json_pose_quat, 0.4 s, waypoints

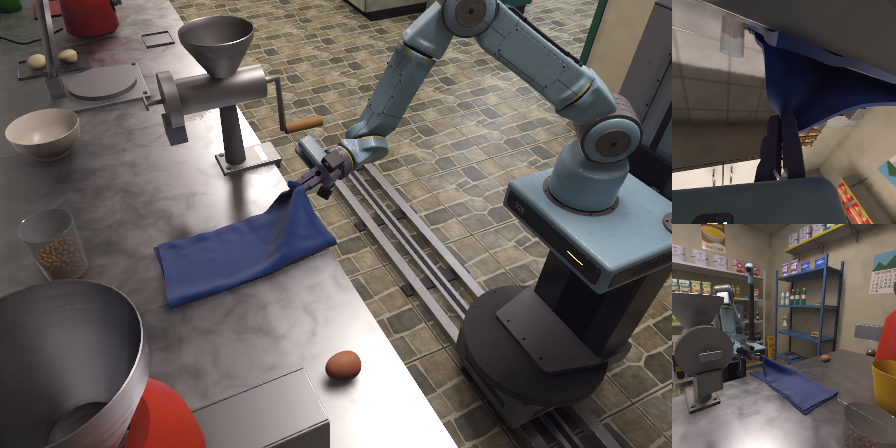R 699 -138 71, 94 35 -8, -34 80 -50, 3. Base. Camera 972 630 711, -31 -67 -67, -91 41 0
{"arm": {"position": [0.699, -0.138, 0.071], "rotation": [0.677, -0.310, 0.664, -0.057], "gripper": 0.003}, "base": [0.000, 0.000, 0.000]}

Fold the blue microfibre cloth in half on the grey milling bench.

{"arm": {"position": [0.689, -0.156, 0.033], "rotation": [0.678, -0.309, 0.665, -0.056], "gripper": 0.000}}
